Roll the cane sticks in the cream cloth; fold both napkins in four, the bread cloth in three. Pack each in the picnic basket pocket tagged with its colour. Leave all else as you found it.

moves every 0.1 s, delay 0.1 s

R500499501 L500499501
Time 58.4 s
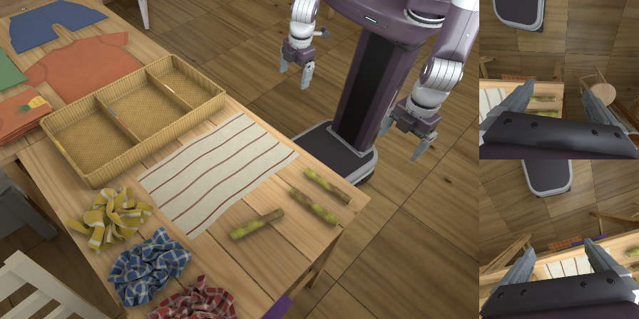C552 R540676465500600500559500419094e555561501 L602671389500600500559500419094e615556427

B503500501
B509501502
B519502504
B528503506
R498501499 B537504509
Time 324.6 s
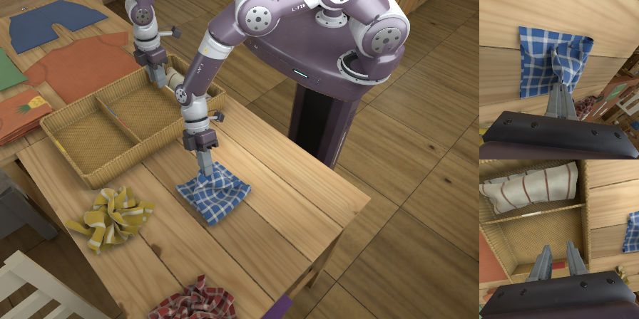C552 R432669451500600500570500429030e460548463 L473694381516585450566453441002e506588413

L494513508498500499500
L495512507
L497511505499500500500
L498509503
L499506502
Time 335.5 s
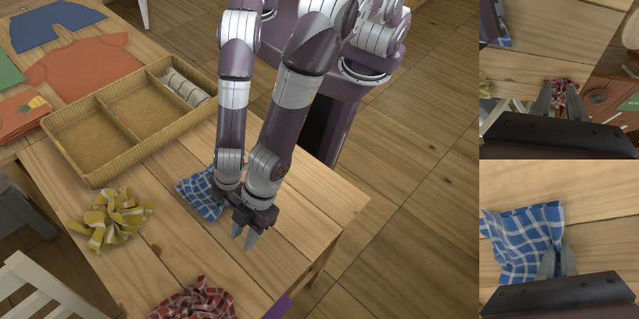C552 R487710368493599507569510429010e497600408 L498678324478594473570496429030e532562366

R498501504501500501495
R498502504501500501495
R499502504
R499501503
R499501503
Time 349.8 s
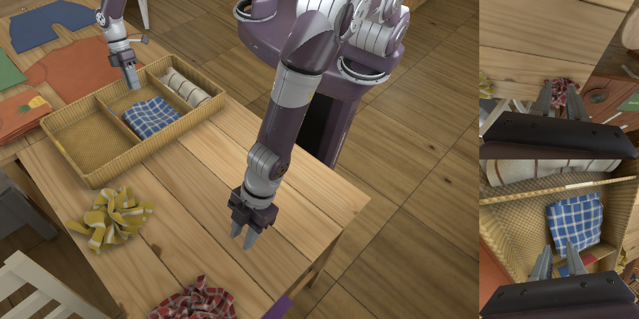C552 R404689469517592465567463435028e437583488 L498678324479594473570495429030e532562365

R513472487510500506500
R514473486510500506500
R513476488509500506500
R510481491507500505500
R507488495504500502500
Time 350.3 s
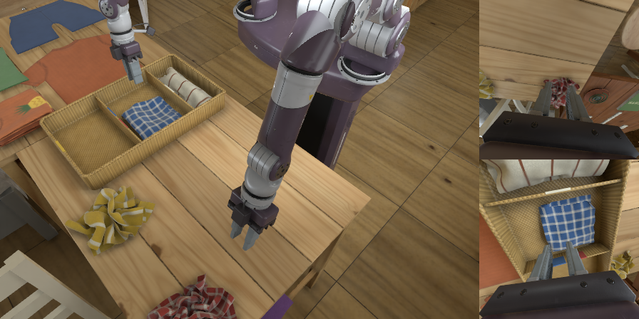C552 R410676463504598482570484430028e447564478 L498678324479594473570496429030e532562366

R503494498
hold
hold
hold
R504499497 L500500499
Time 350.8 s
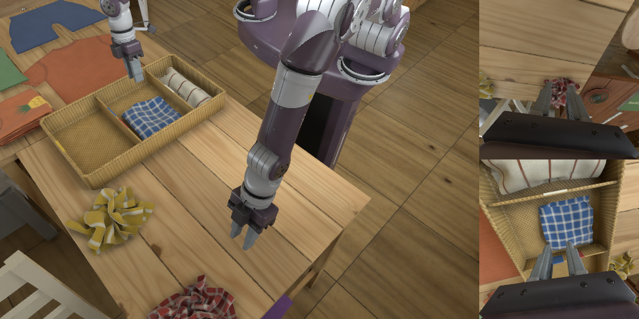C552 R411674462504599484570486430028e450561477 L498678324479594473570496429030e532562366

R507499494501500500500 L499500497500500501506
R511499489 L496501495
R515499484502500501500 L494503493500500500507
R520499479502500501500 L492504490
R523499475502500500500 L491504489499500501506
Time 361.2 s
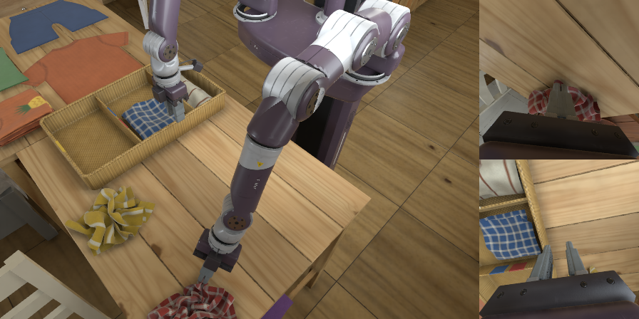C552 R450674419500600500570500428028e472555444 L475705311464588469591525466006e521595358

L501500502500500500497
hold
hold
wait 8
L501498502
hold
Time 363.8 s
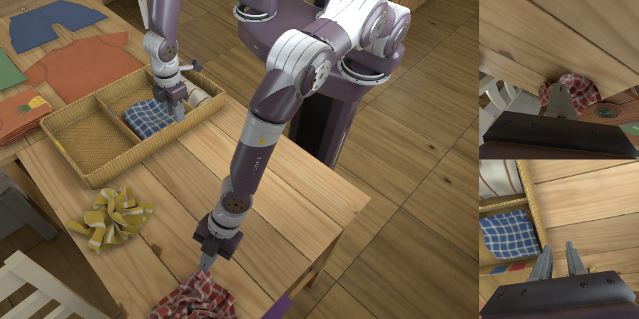C552 R450674419500600500570500428028e472555444 L477693316468589468585513450002e522586362

L506469516495517493500
L506472517495517494500
L506474517495516494500
L505475517495517494500
L505476517495517494500
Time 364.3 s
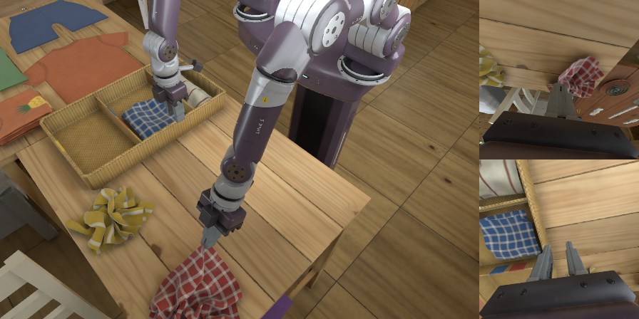C552 R450674419500600500570500428028e472555444 L479678323469590469567497426002e525569368

L505476516495517494500
L506476516495517495500
L506477517495517495500
L505476517495517494500
L505476517495517494500
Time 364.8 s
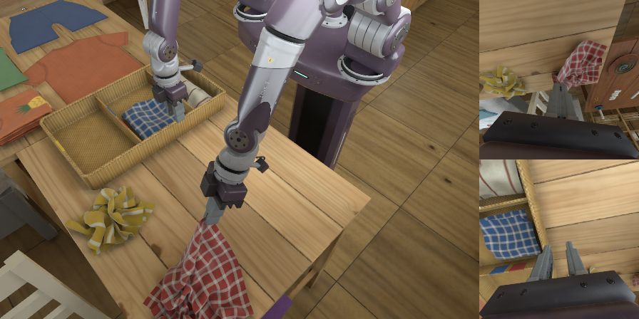C552 R450674419500600500570500428028e472555444 L481665331468590470540484410002e528556374

L505478517496517495500
L505481516496515496500
L506485515496513496500
L506485516496513496500
L506484519496515496500
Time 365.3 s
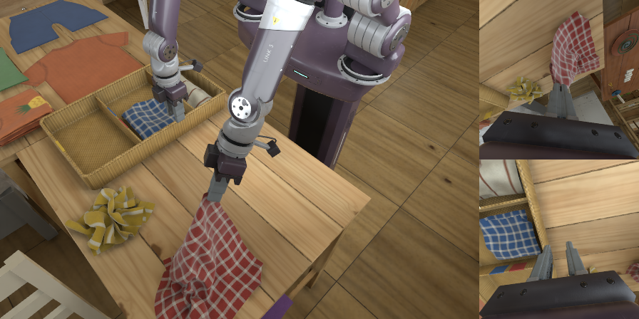C552 R450674419500600500570500428028e472555444 L483654339468590471512474404002e531545380

L507483521496517496500
L507483523495518495500
L508484523495517495500
L509485523495517496500
L509484524496517496500
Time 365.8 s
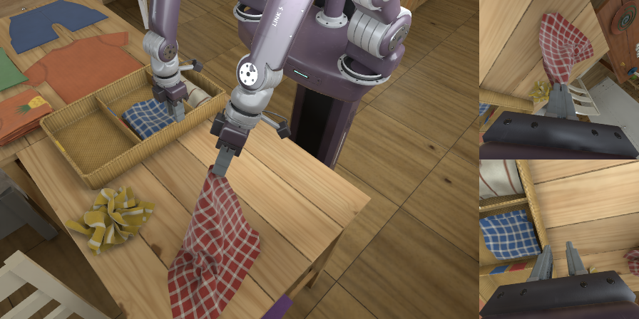C552 R450674419500600500570500428028e472555444 L486645350466590472481465408002e536536388

Re500501500 L509484524496518495500e516487516
L508484523495518496500e517490519
L509486523495518496500e520493518
L509484523496518496500
L508483526496519496500
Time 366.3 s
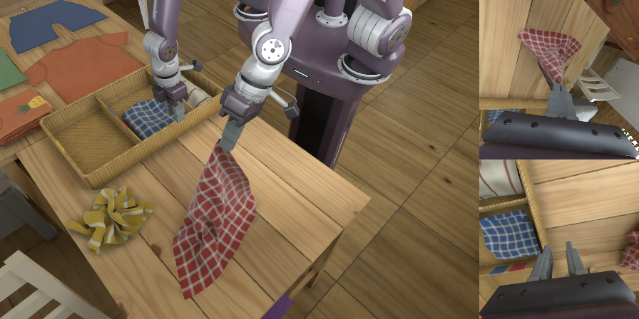C552 R450674419500600500570500428028e472556444 L490638361464590474453459422002e544529397

L506484522497516497500
L504491514498510498500
L502495508499505499500
L500497504499502499500
L500498502
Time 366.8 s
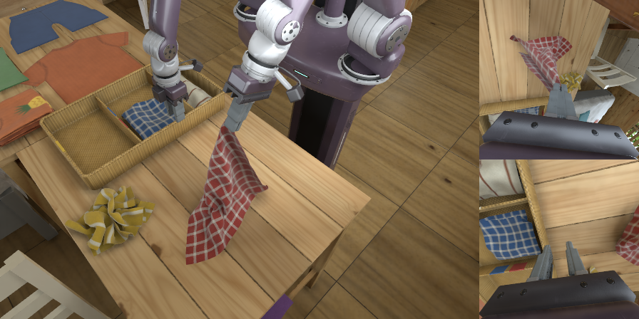C552 R450674419500600500570500428028e472556444 L492632369463590478437458435002e551525403

hold
hold
hold
hold
hold
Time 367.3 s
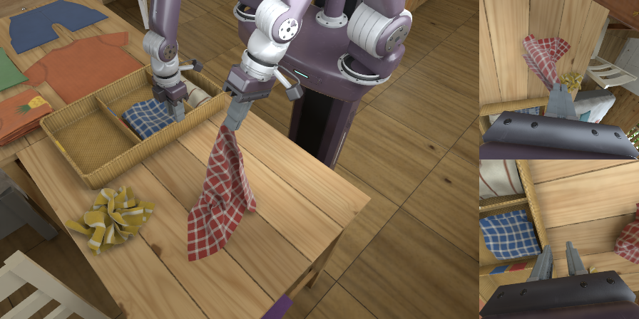C552 R450674419500600500570500428028e472556444 L492631369463590478436458435002e551525404

hold
hold
hold
hold
hold
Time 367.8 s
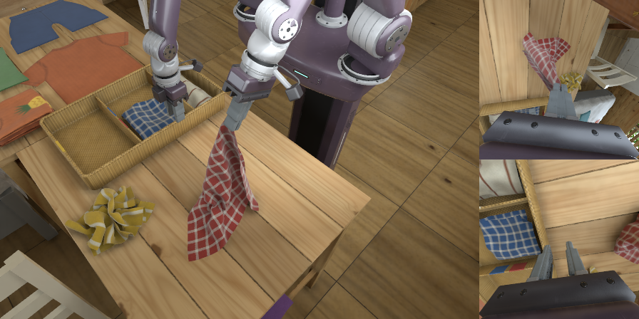C552 R450674419500600500570500428028e472556444 L492631369463590478436458435002e551525404

hold
hold
hold
hold
hold
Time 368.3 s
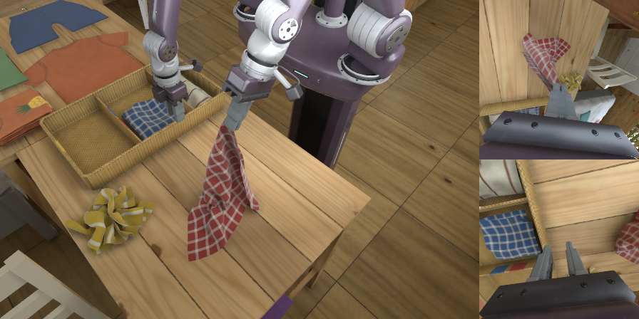C552 R450674419500600500570500428028e472556444 L492631369463590478436458435002e551525404

hold
hold
hold
hold
hold
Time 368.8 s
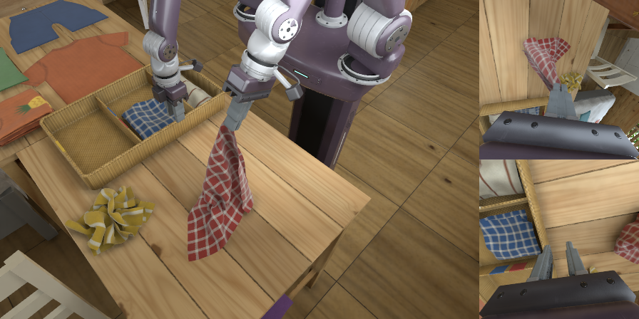C552 R450674419500600500570500428028e472556444 L492631369463590478436458435002e551525404

hold
hold
hold
hold
hold
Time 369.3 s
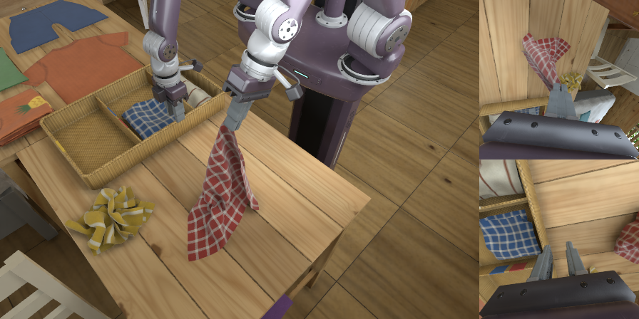C552 R450674419500600500570500428028e472556444 L492631369463590478436458435002e551525404

hold
R501499500500499500500
R502500500500498500500 L502500500
R504500499500496500500 L504502498
R506501497500492500500 L507504495500500499500
R509502495500489500500 L510505493501500498500
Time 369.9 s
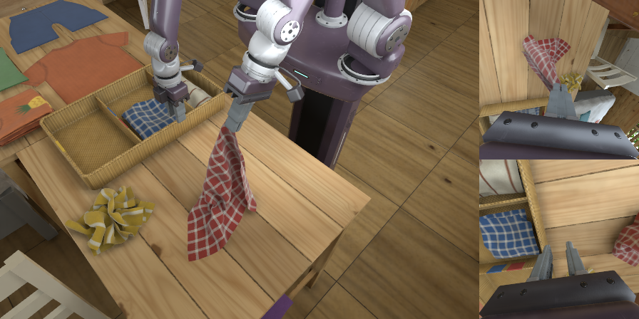C552 R450674418500600500573500432028e472556444 L493632368463590477436458435002e551525403

R511503493500486500500 L513506491501500497500
R512503492500484500500 L514508490500500497500
R512503492500483500500 L514509489
R513504493499483500500 L515509489500499498500
R513504493499483500500 L515509489500499497500e499505492
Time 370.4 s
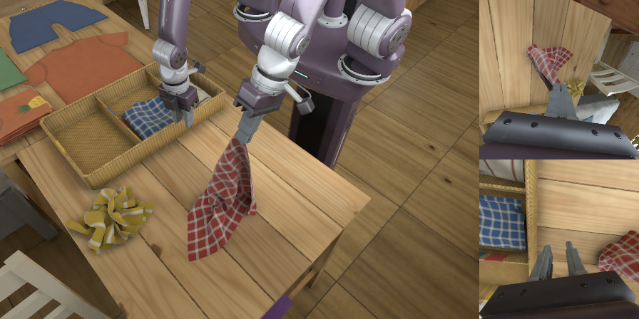C552 R456676414500600500589500455028e475557441 L499636363467592478435462435002e550526400

R513504492500483500500 L515510489500500497500
R514504491500484500500 L516512488501500497500
R514505490500485500500 L517513488502500498500
R514506490500485500500 L517516488502500498500
R514507490500484500500 L517516488502500498500
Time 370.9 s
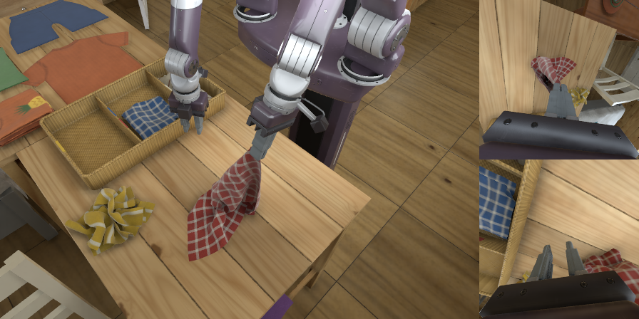C552 R463679409500600500599500483028e479559437 L507643357472594481433467433002e549529394

R514507490499485500500 L518517489502500497500
R514507490499485500500 L518517489502500497500
R514507490500485499500 L518517489502500498500
R515507490500485499500 L517517489503500498500
R515507490499485500500 L516516489503500498500
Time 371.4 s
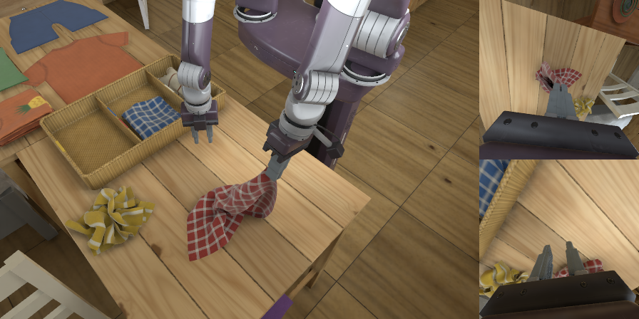C552 R471683403500600500599500512028e483563432 L516652350476596486432473432002e549534385

R516507489499484500500 L516517489502501497500
R516507488500484500500 L515518490502501497500
R516508488500484500500 L515519490503500498500
R517508488500484500500 L514519491503500498500
R517508487499484500500 L514518492503500498500
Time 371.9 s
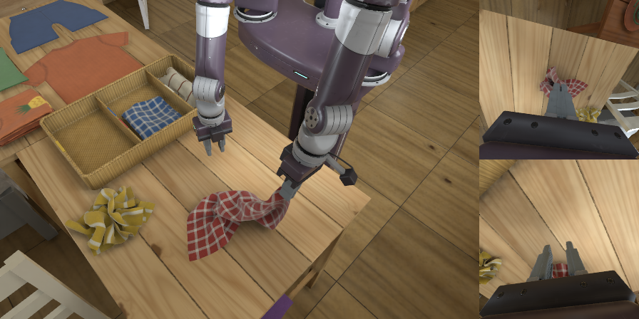C552 R479688397500600501591500541028e488567427 L524662344479598492431480431002e550542375

R517509487499484499500 L514517491503500498500
R517509487499484499500 L514517491503500498500
R515508489500486500500 L512516493502500498500
R513506491500488500500 L510514494502500498500
R509503493499491500500 L507510496
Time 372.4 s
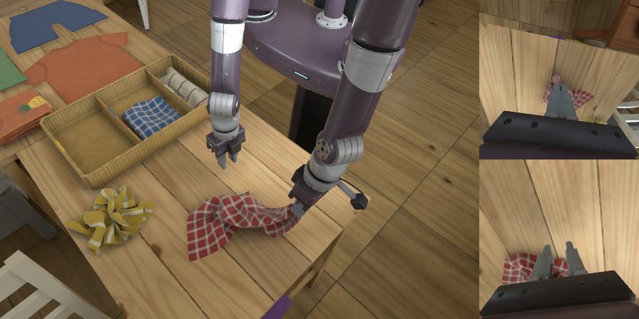C552 R488693390500600501576500564028e494573421 L531672339483598498430486430002e551550365

R506502496499494500500 L505506499501500499500
L502502501500500499500
hold
hold
hold
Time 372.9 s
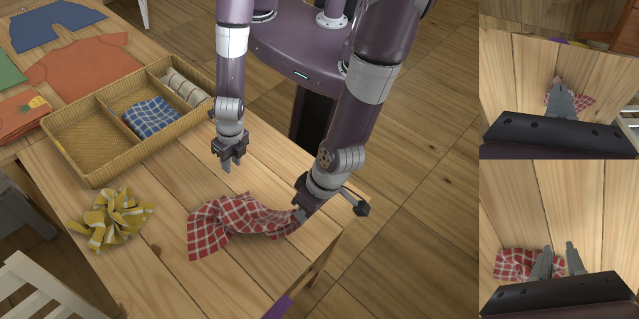C552 R490694388500600500571500570028e496575420 L533675338484599499430488430002e551552361

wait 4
R502501499500503500500
R505503496500507500500
R508505492500512500500
R510507490500515500500
R511508489500516500500
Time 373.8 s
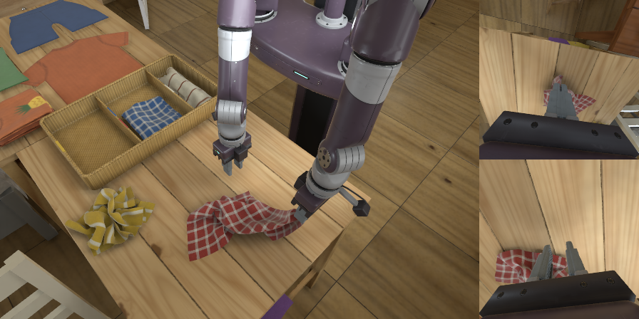C552 R492695386500600500578500562028e497576419 L533674338484599499430488430002e551552361

R511507488499516500500
R510507489499515500500
R510508490499514500500
R508509490499511499500
R507509492499507499500
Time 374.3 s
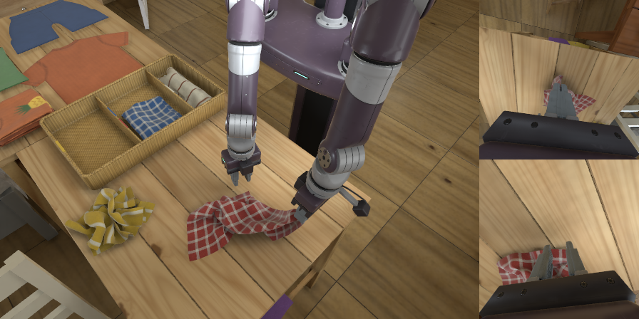C552 R498700379499600500593500538028e501583415 L533674338484599499430488430002e551552361

R506510494500504500500
R504511495500503500500
R502512498
R501512501
R500511501
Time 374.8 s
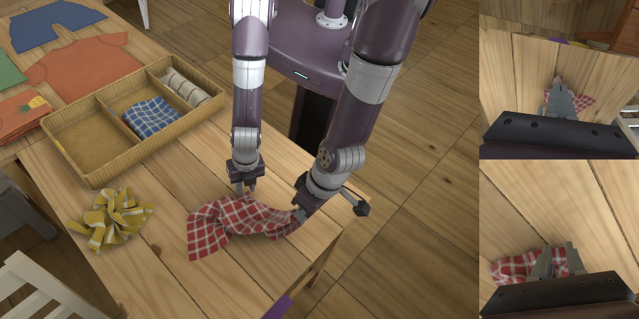C552 R500706376500600501596500530028e503590413 L533675338484599499430488430002e551552361

R500509501
R500506501
R500504501
hold
R500501502
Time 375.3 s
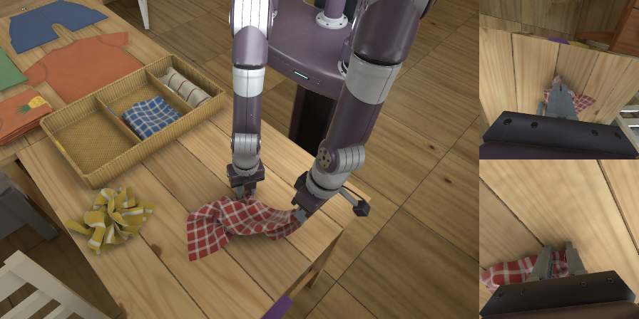C552 R500711376500600500595500530028e503594412 L533674338484599499430488430002e551552361

hold
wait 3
R499501501500500500493
R498501501
R498501501500500500496
R498501501
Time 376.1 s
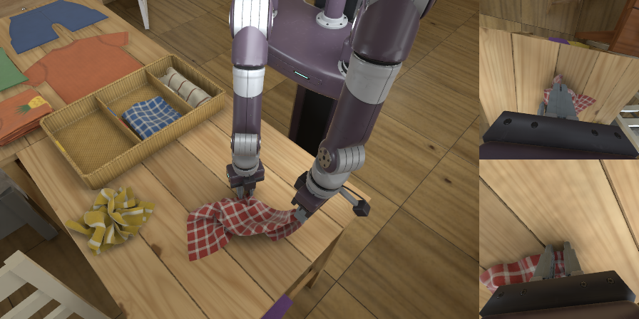C552 R500711376500600500595500530021e503594412 L533674338484599499430488430002e551552361

R498501501500500500496
R498501500
R498501500500500500496
R498501500
R498501501500500500497
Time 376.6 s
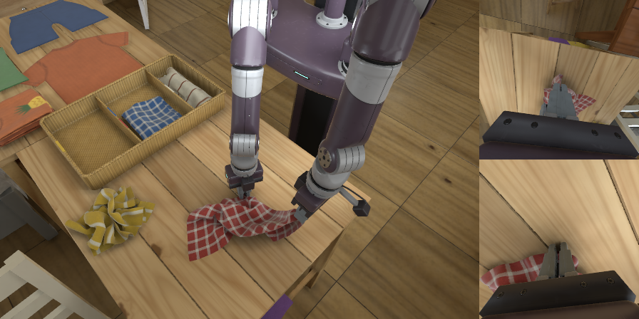C552 R499711375500600500595500530009e502594412 L533674338484599499430488430002e551552361

R497501501
R497501501
R498501501
R498501501
R498501501
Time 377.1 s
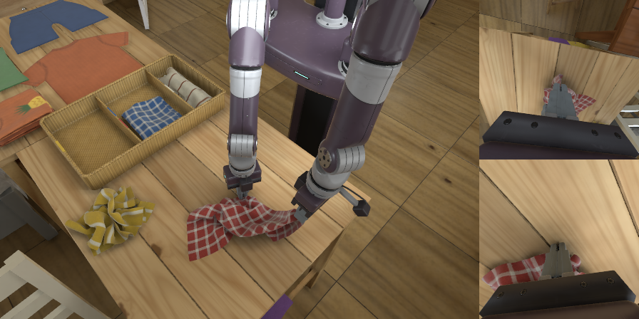C552 R498711375500600499595500530003e501595412 L533674338484599499430488430002e551552361

hold
R499501501
hold
hold
hold
R500499502 L499499501499500499500
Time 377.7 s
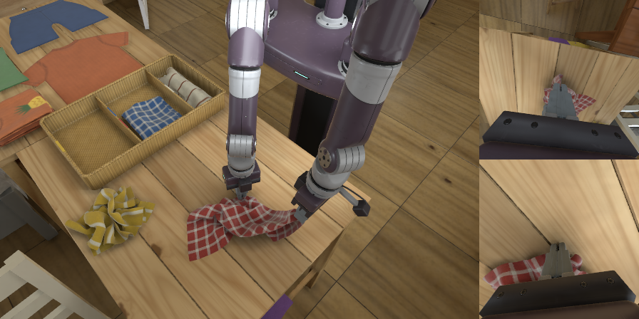C552 R497711374500600499595500530003e501595412 L533674338484599499430488430002e551552361

R499497503500499500500 L499498501499500498500
R498492504500498500495 L500496502498500498500
R498488504499498501500 L500495503497500498500
R498485505499497501500 L500494503497499498500
R498483505499497501500 L500494503497500498500
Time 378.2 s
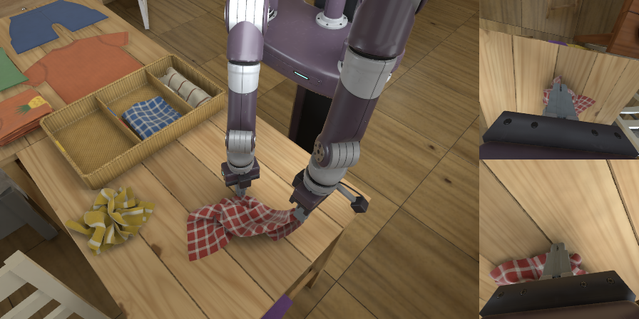C552 R497707375499600499595501532001e501592413 L532673338487599495429488430002e550551363

R497482505499497501500 L500494503497500498500
R497481505498497501500 L500493503497500499500
R496479507498496500500 L500491504497499499500
R495476509498495501500 L500489505497500499500
R494473510498495501500 L500487506497500500500
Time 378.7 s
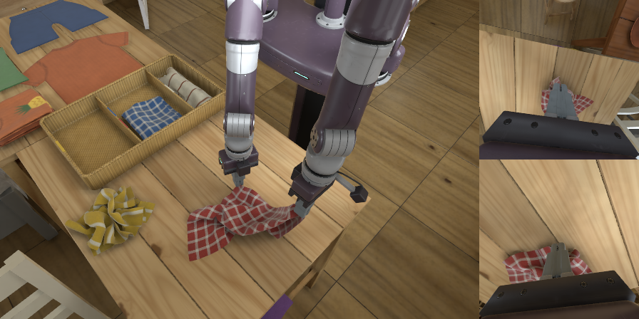C552 R495697378498600495592504538001e500581416 L532669339490599490430486430002e549547366

R494470511497494501500 L500485506496499500500
R494469512497494501500 L500485506496499500500
R493468512497494501500 L500485506497500500500
R492468512497493500500 L500484505497500500500
R493467512497493500500 L500483505497500500500
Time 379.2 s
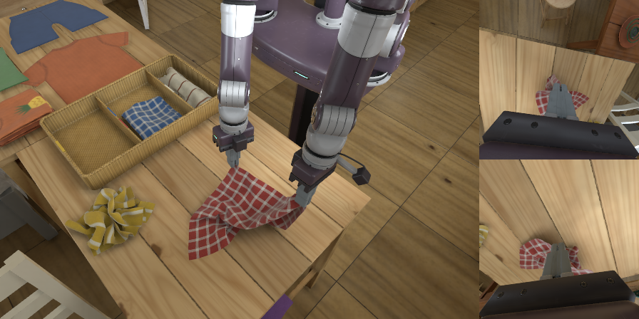C552 R491681383497599489587508548001e499566424 L532662341489598483430481431002e550541372

R493467512497494501500 L500483506497500501500
R493467511496494502500 L500483507497500501500
R493468511496494502500 L500483506497499501500
R492468512497494503500 L499482506497500501500
R493468512497494503500 L499481507497500501500
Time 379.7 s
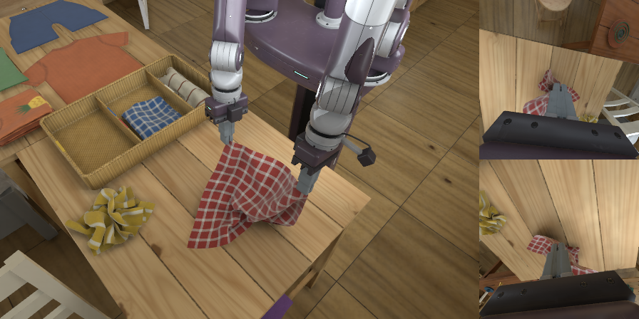C552 R487664389497598481581514557001e497551437 L532653343487597478431475432002e553534380

R493468513497495503500 L499481507497500502500e510491522
R493468513497496503500 L499480507497499502500
R494469513497496503500 L499479507497499502500
R494469513496496503500 L498478507497500502500
R493470513496496503500e504481526 L498479508497500502500
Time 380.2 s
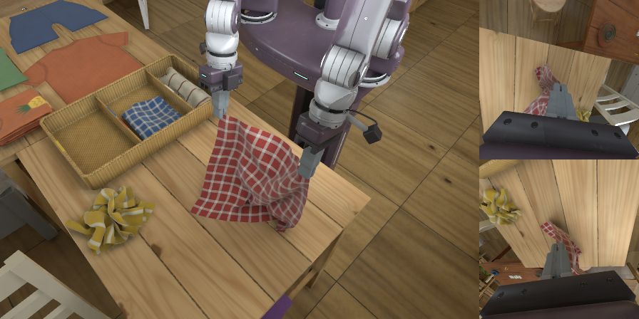C552 R484647395493596474575522563001e499540452 L531642347484595472432469433002e558528392

R493470512497496503500e504480524 L498479508497500502500
R493470512497496503500 L499479508497500502500
R494474512497496503500 L499481507498500502500
R495478510497497503500 L499484506498500502500
R497483507498498503500 L499488504499500502500
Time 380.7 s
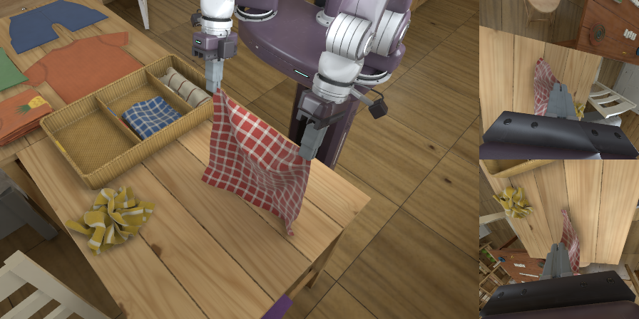C552 R480632402490594466569531566001e502531467 L530632350480592467434463435002e564523402

R498489504 L500493502499500501500
R499494502 L500497501
R499498501500500500500
hold
hold
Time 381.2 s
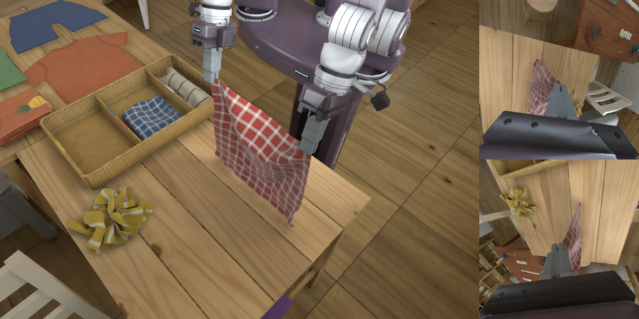C552 R479628403489593465567533566001e503529472 L530629351479592466434461436002e566522406

hold
hold
L500499500
hold
hold
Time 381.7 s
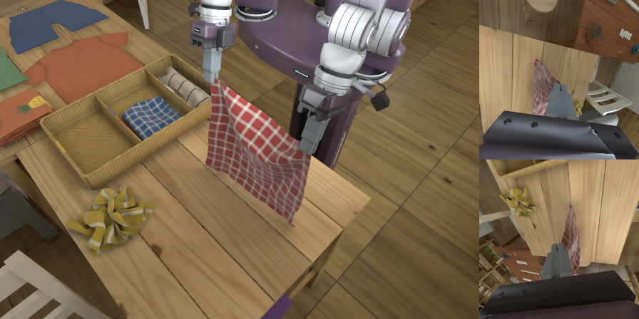C552 R479628403489593465567533566001e503529472 L530629351479592466434461436002e566522406

L500499501
hold
hold
hold
hold
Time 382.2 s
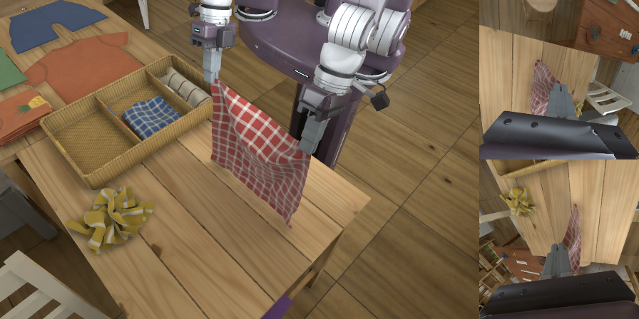C552 R479628403489593465567533566001e503529472 L530629351479592466434461436002e566522406

hold
hold
hold
hold
hold
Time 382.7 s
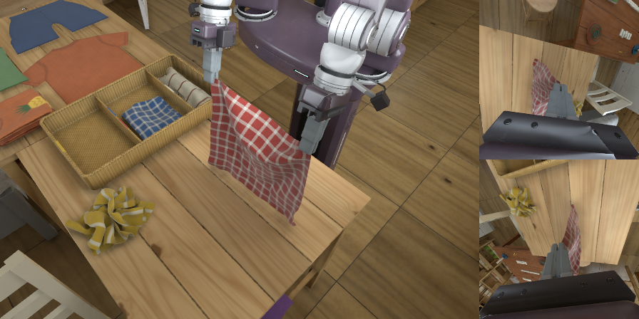C552 R479628403489593465567533566001e503529472 L530629351479592466434461436002e566522406

hold
hold
hold
hold
hold
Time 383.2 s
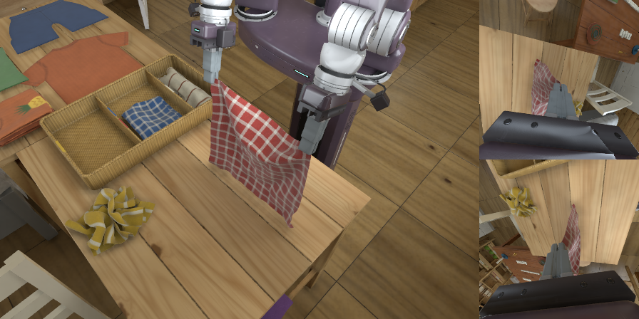C552 R479628403489593465567533566001e503529472 L530629351479592466434461436002e566522406

hold
hold
hold
hold
hold
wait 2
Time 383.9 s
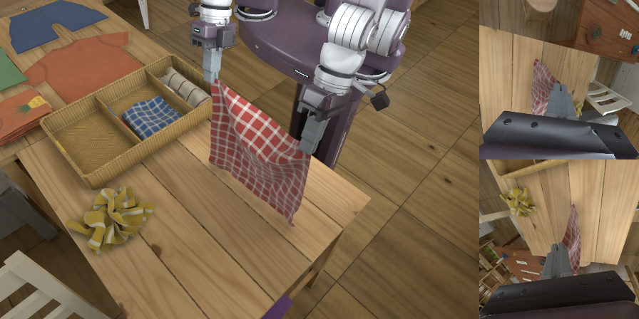C552 R479628403489593465567533566001e503529472 L530629351479592466434461436002e566522406

hold
R499501499 L499501499
R497503496500500501500 L498503496
R493506493501500501500e494499485 L496506491501500500500e497500495
R491509491e491499479 L494508487e491507485
R488512489501501500500e489502477 L492511484501500499500e487507480
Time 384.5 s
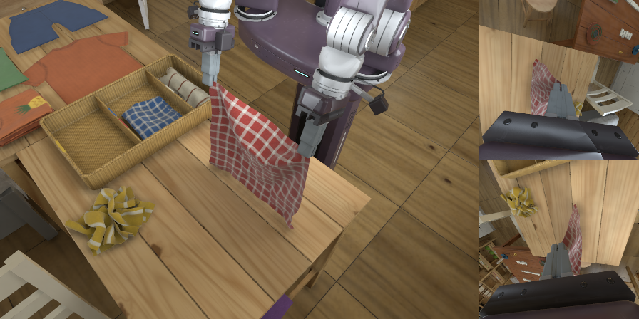C552 R478630401488593466567533567001e502529469 L529631349479592467434462435002e565523404

R486513487501501500500 L491513483501500499500e485507477
R486513487502500500500 L489513483501500499500
R486512486 L488512483501500499500
R485510486501501501500 L487510483501500499500
R484510486501501501500 L487509484501501499500
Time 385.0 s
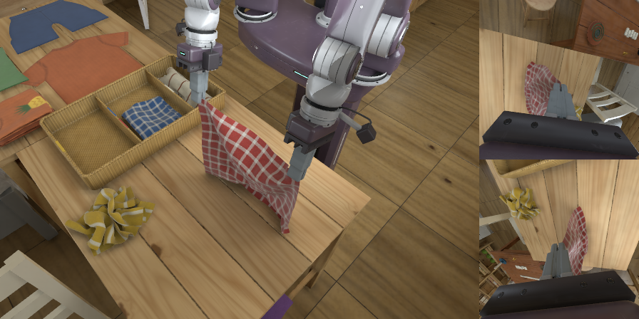C552 R471637394489594469568530567001e496533457 L524638339481593470433465434002e557528392

R484510486501501500500 L487510485501501499500
R484511487502500500500 L486511485502500500500
R485511487 L485511486502500500500
R486512487501500501500 L485511487
R486513487501501500500 L486513488501500499500
